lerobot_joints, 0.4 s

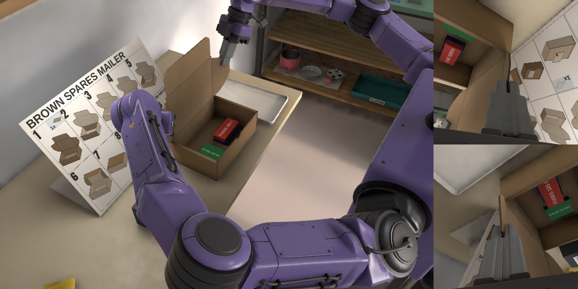R joints 101 33 92 70 -41 -98 -6, 627 -128 194, 11 39 -92, -96 29 0, 2. L joints 129 52 52 95 -32 -58 -19, 590 188 186, 31 -53 -79, 87 50 0, 2. Torso joints 656. Base. Camera 105 604 794, 41 -54 -73, -81 -59 -2
{"right_j1.pos": 100.6, "right_j2.pos": 33.5, "right_j3.pos": 92.2, "right_j4.pos": 69.5, "right_j5.pos": -40.6, "right_j6.pos": -97.8, "right_j7.pos": -6.4, "right_grip.pos": 2, "left_j1.pos": 129.2, "left_j2.pos": 51.9, "left_j3.pos": 51.6, "left_j4.pos": 95.1, "left_j5.pos": -31.5, "left_j6.pos": -58.2, "left_j7.pos": -19.4, "left_grip.pos": 2, "t1.pos": 656.3, "forward.pos": 0.0, "left.pos": 0.0, "turn_left.pos": 0.0}

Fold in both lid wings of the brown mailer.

{"right_j1.pos": 104.9, "right_j2.pos": 38.3, "right_j3.pos": 87.3, "right_j4.pos": 83.3, "right_j5.pos": -49.7, "right_j6.pos": -88.6, "right_j7.pos": 19.3, "right_grip.pos": 0, "left_j1.pos": 143.5, "left_j2.pos": 47.8, "left_j3.pos": 38.7, "left_j4.pos": 108.8, "left_j5.pos": -50.8, "left_j6.pos": -43.7, "left_j7.pos": 14.8, "left_grip.pos": 0, "t1.pos": 656.3, "forward.pos": 0.0, "left.pos": 0.0, "turn_left.pos": 0.0}
